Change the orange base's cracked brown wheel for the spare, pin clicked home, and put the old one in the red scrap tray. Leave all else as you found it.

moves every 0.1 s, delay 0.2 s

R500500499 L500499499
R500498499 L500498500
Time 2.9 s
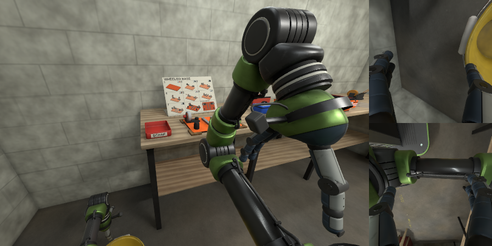C522 R542545296500600500467500594126t500425646i512574647m488574647e528566347 L393707373485588545529548417126t500575645i512426647m488426647e425644281 E482522

R500495499e500497500 L500494500e500494501
R500490499e500492500 L500489500e500489501
R500485499e500487500 L500484499e500483501
R501480499e500482500 L500479499e500478501
R501475499e500477500 L500474499e500475501
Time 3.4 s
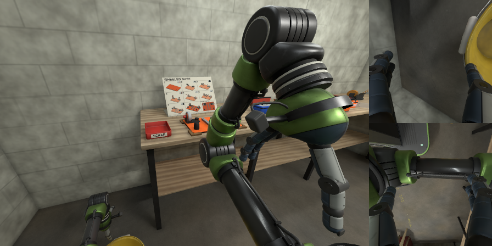C522 R542544296500600500467500594126t500425646i512574647m488574647e528565347 L393706373485588545529548417126t500575645i512426647m488426647e425644281 E482522

R500470499e500472500 L500469500e500474501
R500470499e499472499 L500470500e500474501
R500471499e499473500 L500471500e500474501
R500473499e500475500 L501473499e500474501
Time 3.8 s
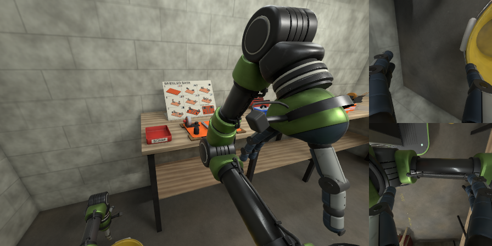C522 R542544296500600500467500594126t500425646i512574647m488574647e528565347 L393706373485588545529548417126t500575645i512426647m488426647e425644280 E482522

R500474499e500475500 L501473499e500474501
R500475498e499477500 L501475499e500474501
R500475498e499477500 L500474499e499474501
R500475499e500477500 L500475499e499474501
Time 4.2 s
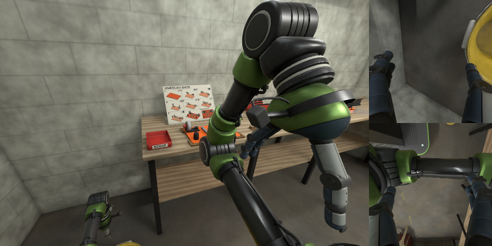C522 R542543296500600500467500594126t500425646i512574647m488574647e528564347 L393705373485588545529548417126t500575645i512426647m488426647e425644280 E482522

R501476499e500478500 L500475499e499474501
R501475499e500477500 L500475499e499474501
R501475499e500477500 L500474500e499473501
R500475499e499477500 L500475500e499473502
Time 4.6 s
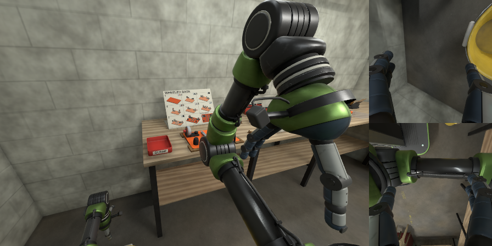C522 R542543296500600500467500594126t500425646i512574647m488574647e528564347 L393705373485588545529548417126t500575645i512426647m488426647e425644280 E482522

R500476499e499478500 L500475500e499473502
R500475499e499477500 L500474499e500474501
R500475499e499477500 L500474499e500474501
R500474498e499476500 L500474499e500474501
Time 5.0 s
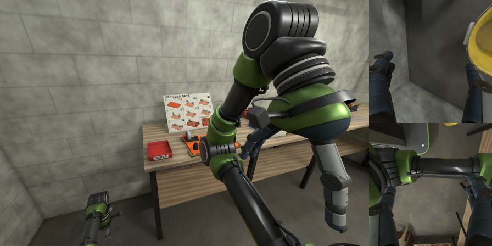C522 R542543296500600500467500594126t500425646i512574647m488574647e528564347 L393705373485588545529548417126t500575645i512426647m488426647e425644280 E482522

R500474498e499477500 L500474499e500474501
R500476499e500478500 L500475499e500474501
R500475499e500477500 L500474499e500474501
R501476499e500478500 L500475499e500474501
